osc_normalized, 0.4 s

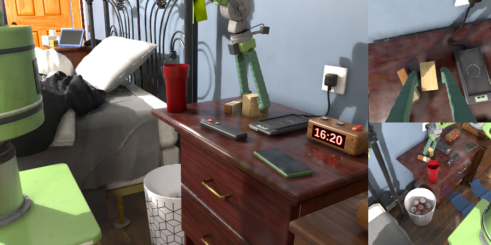R 873 -155 780, 31 -2 -95, -5 -100 0, 73. Camera 117 -1016 1067, 46 83 -31, 87 -48 -1

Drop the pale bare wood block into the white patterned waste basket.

[0.000, 0.000, 0.000, 0.000, 0.000, 0.000, 0.66]
